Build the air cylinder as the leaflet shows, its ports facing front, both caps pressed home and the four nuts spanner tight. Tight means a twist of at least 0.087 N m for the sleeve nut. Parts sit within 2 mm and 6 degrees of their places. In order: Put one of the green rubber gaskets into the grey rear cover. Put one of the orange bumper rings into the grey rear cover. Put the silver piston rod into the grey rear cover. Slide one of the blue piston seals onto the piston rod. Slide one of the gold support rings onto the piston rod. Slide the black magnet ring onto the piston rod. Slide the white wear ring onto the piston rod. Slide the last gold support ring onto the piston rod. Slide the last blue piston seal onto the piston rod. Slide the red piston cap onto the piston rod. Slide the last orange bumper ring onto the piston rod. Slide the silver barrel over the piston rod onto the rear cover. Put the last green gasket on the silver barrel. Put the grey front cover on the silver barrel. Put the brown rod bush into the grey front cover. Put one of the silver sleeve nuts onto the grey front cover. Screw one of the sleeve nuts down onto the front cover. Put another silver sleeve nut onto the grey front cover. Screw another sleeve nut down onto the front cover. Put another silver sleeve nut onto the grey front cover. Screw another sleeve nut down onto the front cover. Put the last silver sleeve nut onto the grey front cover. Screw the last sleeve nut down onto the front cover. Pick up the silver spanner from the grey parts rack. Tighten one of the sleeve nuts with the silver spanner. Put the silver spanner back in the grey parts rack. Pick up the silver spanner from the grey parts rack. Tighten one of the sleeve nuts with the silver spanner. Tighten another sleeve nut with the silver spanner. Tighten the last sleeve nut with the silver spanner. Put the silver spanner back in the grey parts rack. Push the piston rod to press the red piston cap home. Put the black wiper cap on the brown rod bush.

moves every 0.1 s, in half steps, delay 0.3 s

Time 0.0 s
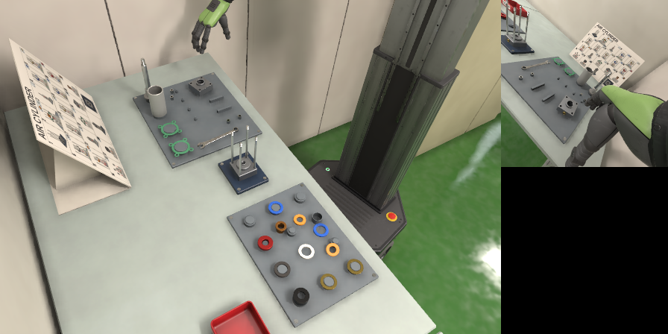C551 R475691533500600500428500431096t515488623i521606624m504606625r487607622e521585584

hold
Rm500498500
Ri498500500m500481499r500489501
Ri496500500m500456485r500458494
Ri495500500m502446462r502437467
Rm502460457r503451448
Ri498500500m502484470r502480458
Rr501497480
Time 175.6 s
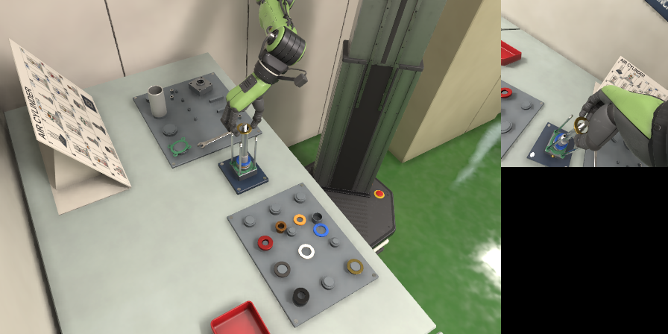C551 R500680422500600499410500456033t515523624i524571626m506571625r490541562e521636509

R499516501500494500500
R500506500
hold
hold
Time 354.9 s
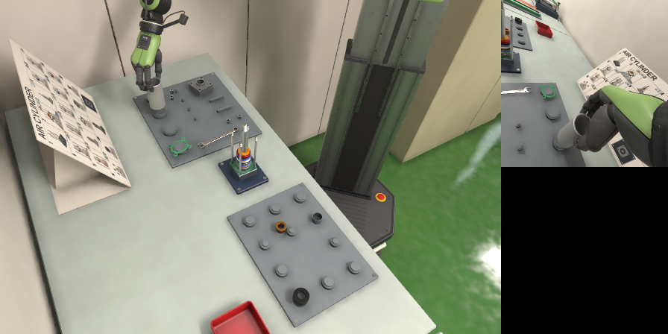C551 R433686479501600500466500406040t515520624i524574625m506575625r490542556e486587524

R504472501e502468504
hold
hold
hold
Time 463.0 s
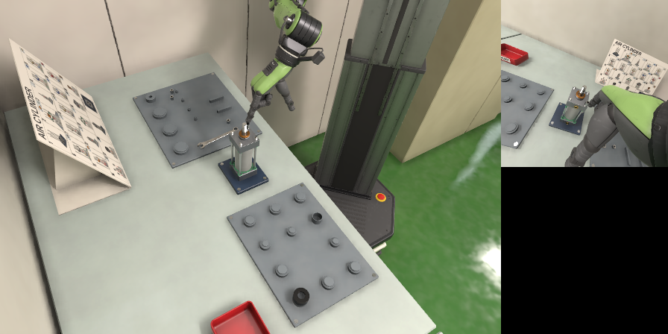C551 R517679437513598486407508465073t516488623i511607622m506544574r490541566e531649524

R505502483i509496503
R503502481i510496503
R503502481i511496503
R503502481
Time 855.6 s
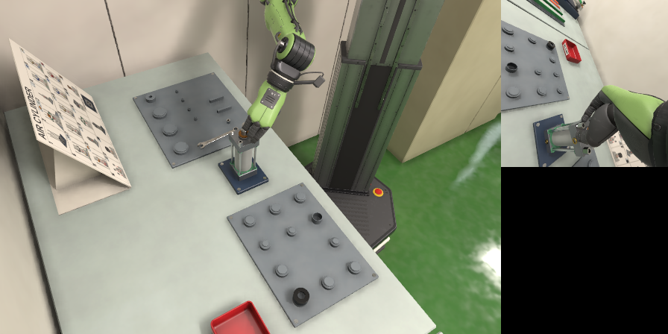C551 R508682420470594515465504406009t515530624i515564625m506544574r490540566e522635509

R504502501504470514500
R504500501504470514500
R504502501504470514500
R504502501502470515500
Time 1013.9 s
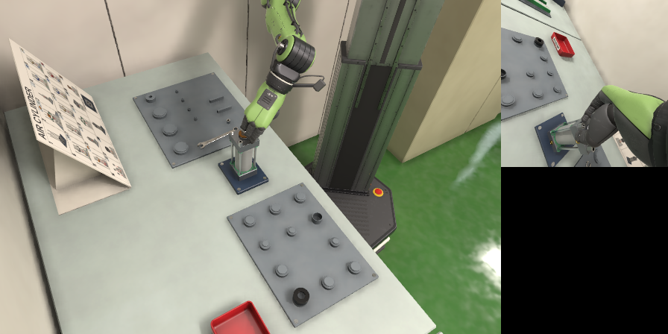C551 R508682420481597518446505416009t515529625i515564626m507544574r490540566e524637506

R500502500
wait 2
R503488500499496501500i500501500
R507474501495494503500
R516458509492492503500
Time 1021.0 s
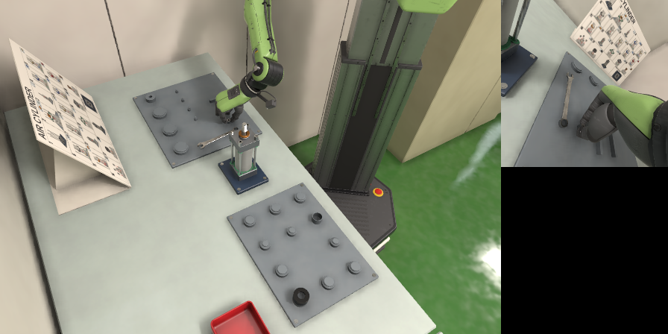C551 R489718471495597524402500481000t515535625i516557627m506544574r490540566e509635530

R501442499i500496499m500500497r500500497e494448500
R500440500t501504499m500500497e494444500
R499448501r500501498e497450500
R499452501e499452499
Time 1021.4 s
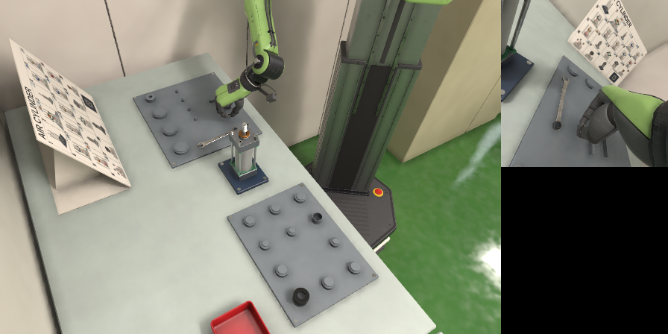C551 R489709471495597524402500481000t515536624i516557626m506544571r490540562e509627530

R500458500e503458500
R500470500e507468498
hold
hold
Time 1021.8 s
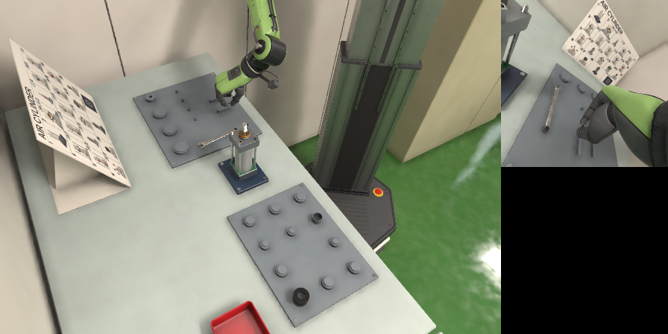C551 R489699471495597524402500481000t515535624i516557626m506544569r490541560e509617530

hold
hold
hold
R502492486501498501500
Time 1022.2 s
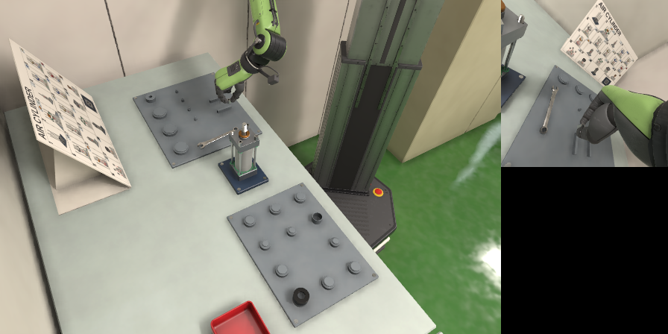C551 R489698471496597524402500481000t515535624i516557626m506544569r490541560e510615530

R503486470501496501500
R504478450501492501500
R505470435500490503500
R504464423499488501500
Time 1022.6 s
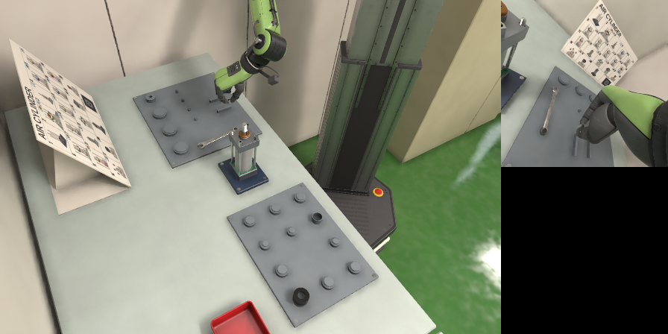C551 R489696468495597525402500479000t515535624i516557626m506544569r490541560e510616528

R506462419500488500500
R507458420501488501500
R507456420500488500500
R506456422500488500500
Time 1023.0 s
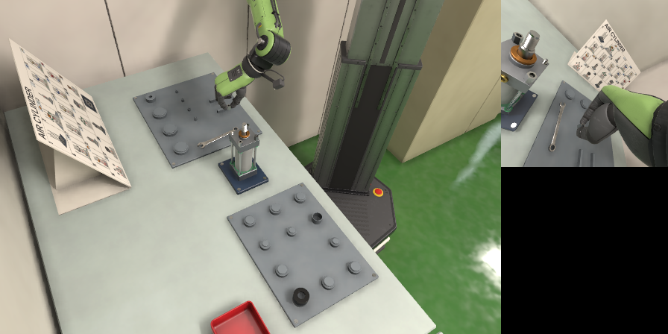C551 R489690456492597524404499473000t515535624i516557626m506544569r490541560e510620523

R504456423500488500500
R503456422499488499500
R505458426499488499500
R508474446499484499500
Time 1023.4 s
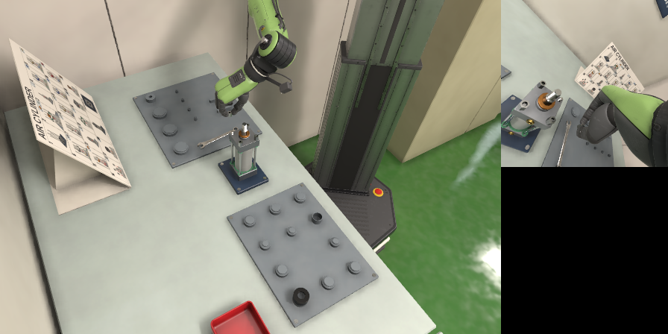C551 R491681439490597524406499465000t515535624i516557626m506544569r490541560e512626512

R508492467500478500500
R508508485500476500500
R508516494500476500500
R507520498500480500500
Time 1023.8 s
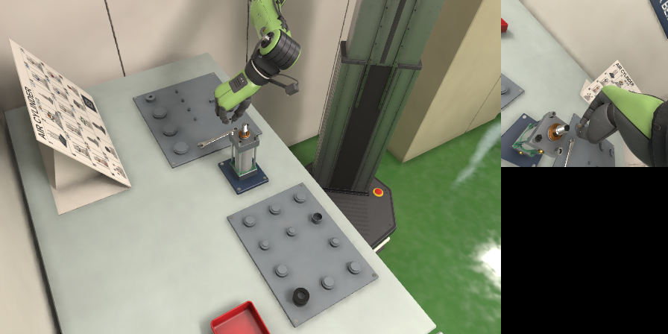C551 R492675425488597522412500453000t515535624i516557626m506544569r490541560e514631501

R504516498500486500500
R503510497
hold
hold
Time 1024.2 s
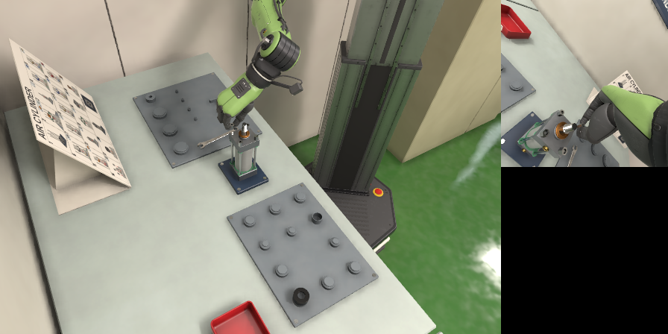C551 R493678424485597521420500441000t515535624i516557626m506544569r490541560e515631503

hold
hold
hold
R500498500
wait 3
R501502501499496501500
R501506501499494501500
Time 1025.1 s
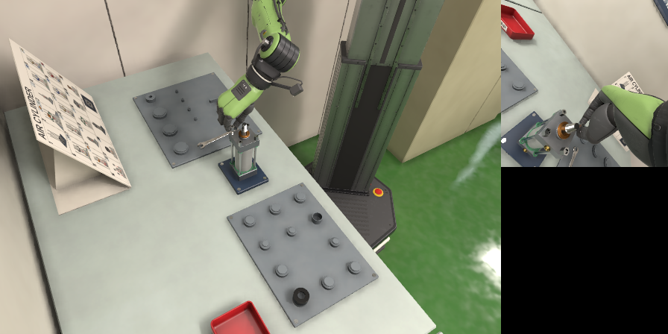C551 R493678424485597521420500440000t515535624i516557626m506544569r490541560e515631503

R501506501
R501506501500496500500
R501504499
hold
hold
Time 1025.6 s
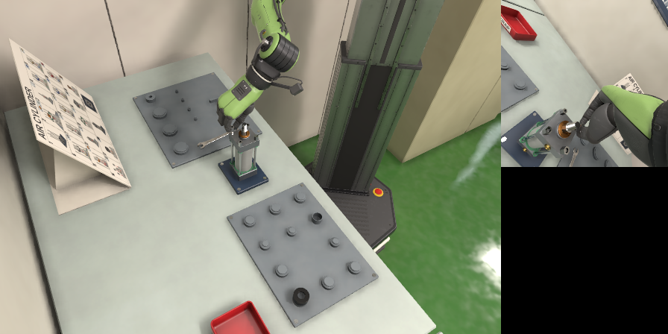C551 R493679424484597520422500438000t515535624i516557626m506544569r490541560e515630505

hold
R501502501
R501504501
R500506503500498500500
R500504500
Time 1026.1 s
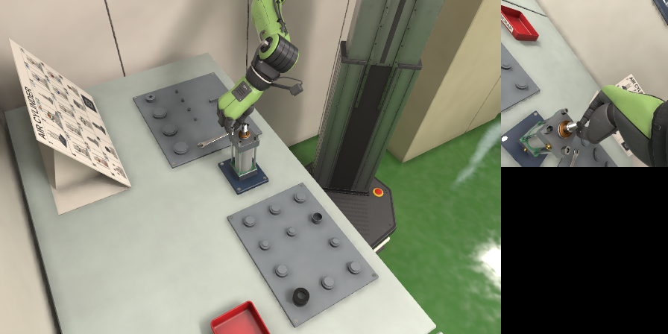C551 R493680424484597519423500437000t515535624i516557626m506544569r490541560e515630505

R500504500500496500500
R500504500
R501504501500498500500
R501504501500498500500
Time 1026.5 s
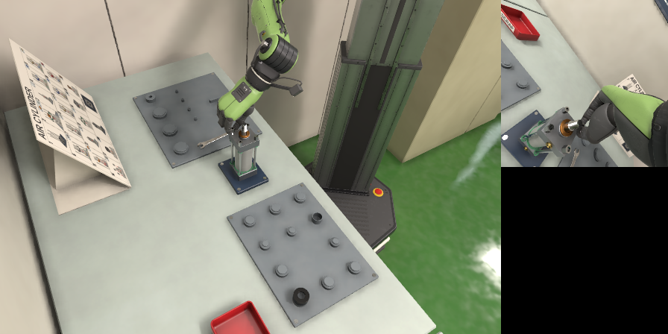C551 R493681424484597519424500436000t515535624i516557626m506544569r490541560e515630505

hold
hold
hold
R501500501499506499500i501493498m500500499
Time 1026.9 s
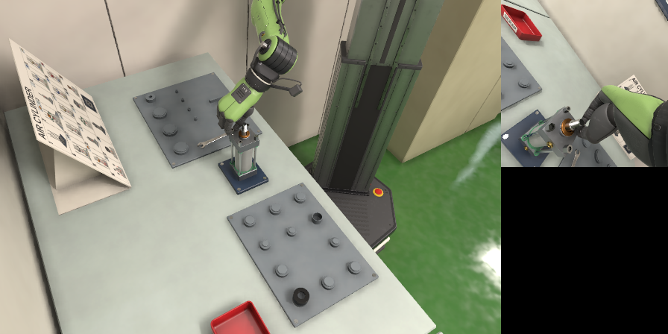C551 R493682424484597519424500434000t516536624i516557626m506544569r490541560e515630506

R501500501494512497500t500504499
R499500501491520495500t500505498i501492497m500500498r500500499
R500500503488524495500t501506498i501491497m500500498r500501498
R500500503488526495500m500501498
R500500503488526495500m500501498r500501498
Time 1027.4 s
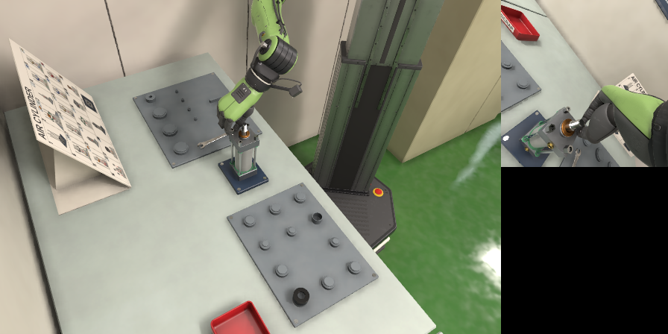C551 R493682424486598517421499439000t515536624i516557626m506544568r490541560e515630505

R500500503491524495500
R500500503494518497500t501504499i501494498
Rt500501500i500498500m500499500r500500501
Rt500499500i500501500m500500501
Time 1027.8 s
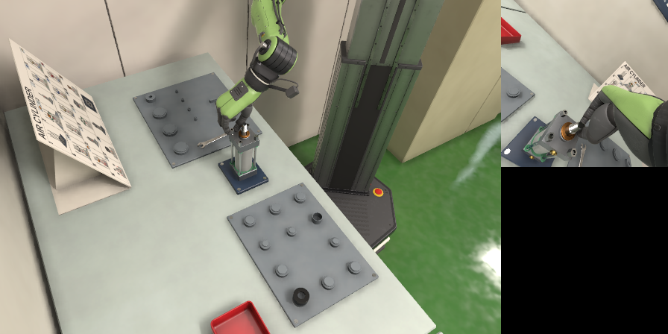C551 R493682424493599511411498455000t515537624i516557626m506545565r490542558e515631505

R501500501500500500500t500498500i500502500m500500501
Rt500496500i500503499
Rt500495500i499504500
R500500500i499505499m500499503r500499503
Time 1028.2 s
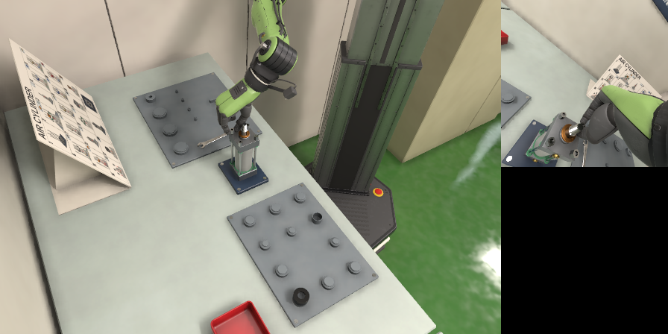C551 R493682424494599510409498460001t515536624i516559626m507545566r490543558e515631505

Ri499503500m500499505r500499505
Ri500501500m500501504r500499505
Rm500500502r500499504
Rm500500502
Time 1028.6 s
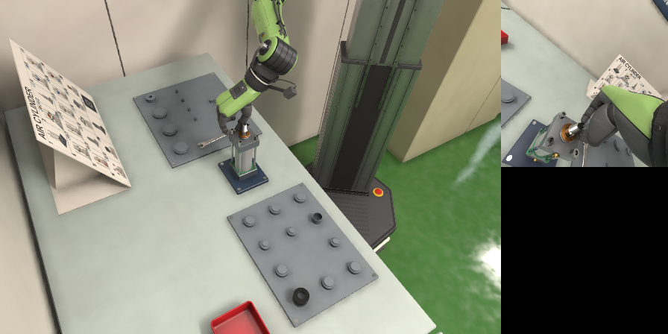C551 R493682424494599509408498460008t515531624i515563625m507544568r490542560e515631505

Rr500499502
Rm500500502
hold
R501498499501492501500m499500502
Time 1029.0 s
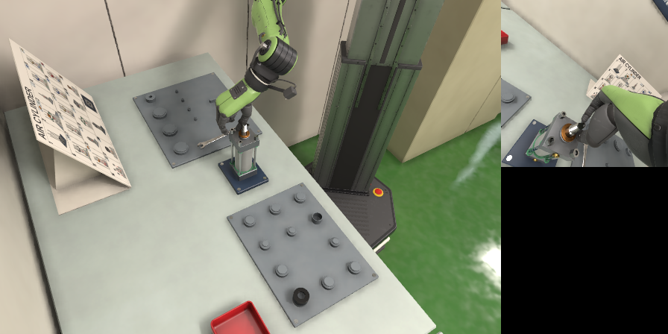C551 R493682424494599509409498460008t515531624i515564626m507544572r490540566e515631505

R501498499504484504500
R501500499506474505500
R503500497509468508500
R503500500510466507500
R503500500510466509500
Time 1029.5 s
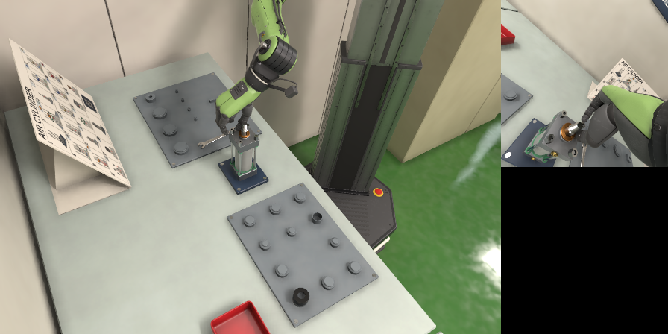C551 R493682424492599511412498453008t515531624i515564626m506544574r490540566e515631505

R504500498510466509500
R504500498510466509500
R503502500510466509500
R503502500509466511500
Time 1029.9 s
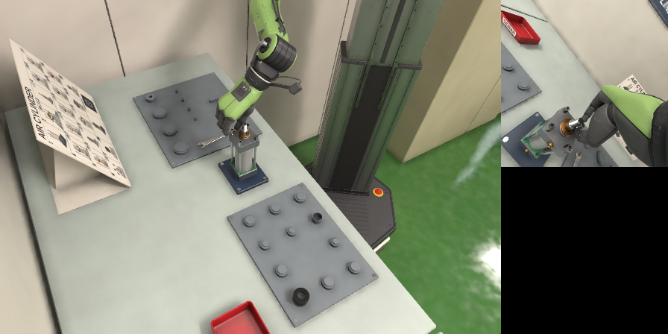C551 R493681424481597516429497430008t515531624i515564626m506544574r490540566e514629508

R506502500509466511500
R506502500509466511500
R504500501509468511500
R504500501511468512500
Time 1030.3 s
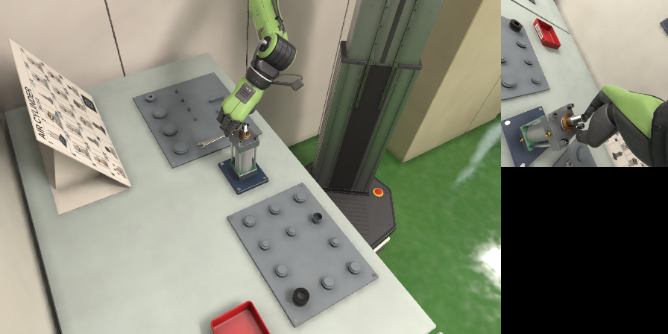C551 R493682424470594516448499414008t515531624i515564626m506544574r490540566e513627511

R504502501509466514500
R503502500508468512500t500501501i500498500
R503502500506474511500t500503500i500495499r500500499
R503502500506482508500t500501500i500498500r500501500
